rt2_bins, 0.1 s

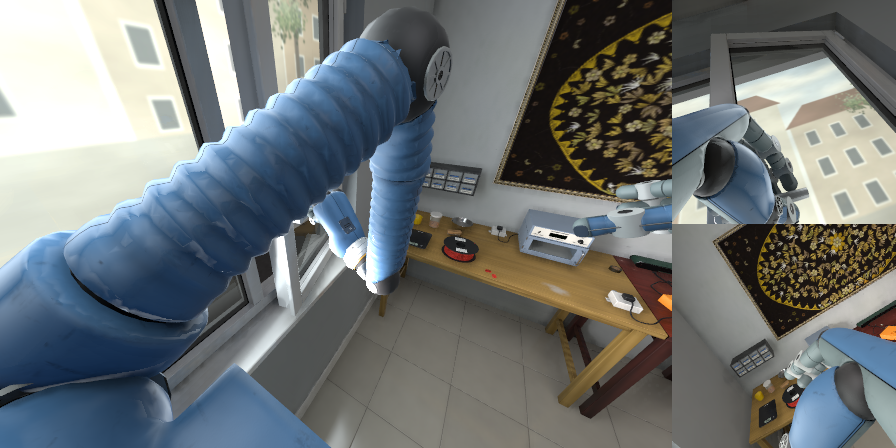R 581 -145 1477, 41 78 -47, 89 -46 2, 154, tips 26 -17 196, 37 167 198, 7 168 200, -22 168 194. L 600 461 1324, 29 93 -24, 3 -26 -97, 9, tips 25 -53 200, 40 -89 197, 10 -85 197, -18 -69 90. Camera 98 48 1627, 73 47 -49, 54 -84 0

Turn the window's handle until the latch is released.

0 128 128 128 128 128 128 0 128 128 128 128 128 128 128 128 128 128 128 128 132 119 128 128 128 132 255 128 128 128 128 128 128 128 128 128 128 128 128
